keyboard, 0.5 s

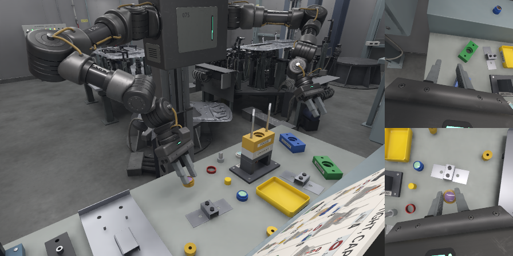R -19 435 546, 41 87 -29, -58 0 -82, 28. L 504 371 857, 33 71 -63, -89 0 -46, 37. Base. Camera 528, -1 45 89, 100 2 0

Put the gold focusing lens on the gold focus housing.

R> d56 r37 w93 e5 x9
